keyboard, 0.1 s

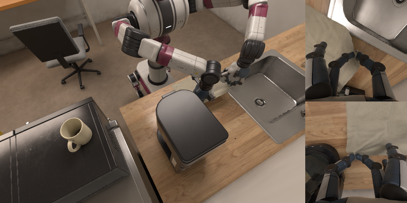R 201 702 402, -1 100 0, 89 1 46, 0, tips 0 -12 144, 23 78 145, 0 5 146, -23 78 145. L 399 708 528, -1 100 0, 77 1 -64, 0, tips 0 8 145, 23 -78 145, 0 -9 147, -23 -89 140. Camera 1723, -4 86 51, 100 5 0

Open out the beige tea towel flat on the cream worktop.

R> d6 f9 s11 L> d5 f7 s11
